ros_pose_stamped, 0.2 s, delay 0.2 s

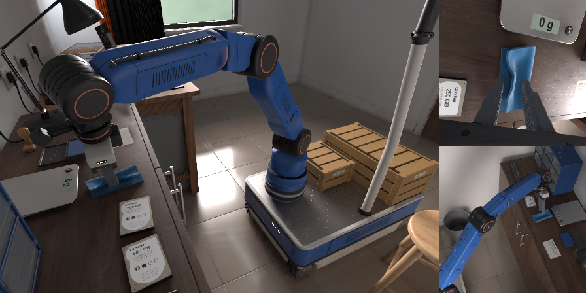R 1046 176 827, 1 -38 -92, 3 -92 38, 30. Camera 993 738 1217, -33 -78 -54, -91 41 -2
pose: {position: {x: 1.0457, y: 0.1757, z: 0.8266}, orientation: {x: 0.981, y: 0.015, z: 0.000, w: 0.194}}
gripper: {position: 0.0299}

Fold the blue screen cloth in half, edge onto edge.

pose: {position: {x: 1.0463, y: 0.1796, z: 0.8949}, orientation: {x: 0.998, y: 0.016, z: -0.003, w: 0.058}}
gripper: {position: 0.0699}
